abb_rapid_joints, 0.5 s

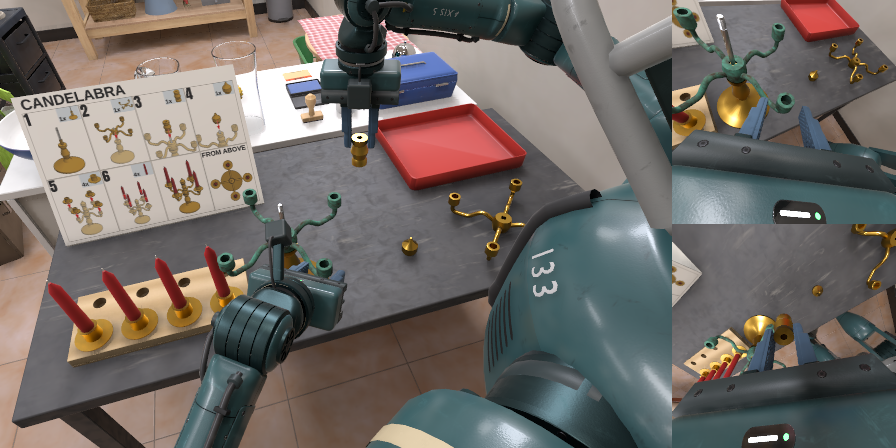R joints 99 32 -81 92 -82 103 -69, 476 -128 260, 0 0 -100, -76 -65 0, 26. L joints 30 49 -41 137 59 -57 5, 378 55 163, 38 -72 -57, -88 -47 0, 44. Torso joints 380. Base. Camera 91 284 635, 52 -48 -71, -70 -72 -3
T_ROB_R: MoveAbsJ [98.6,32.0,-81.4,92.4,-82.0,102.6,-68.5], vmax, fine, tool0;
T_ROB_R: g_MoveTo 26.3;
T_ROB_L: MoveAbsJ [29.8,49.5,-41.1,137.3,58.7,-57.2,4.7], vmax, fine, tool0;
T_ROB_L: g_MoveTo 44.4;
Set_torso [380.3];
Set_base [0.0,0.0,0.0];

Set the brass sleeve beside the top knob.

T_ROB_R: MoveAbsJ [94.4,45.6,-82.2,99.1,-85.1,100.4,-76.3], vmax, fine, tool0;
T_ROB_R: g_MoveTo 0.0;
T_ROB_L: MoveAbsJ [24.8,61.1,-34.7,139.9,65.4,-50.6,3.1], vmax, fine, tool0;
Set_torso [381.6];
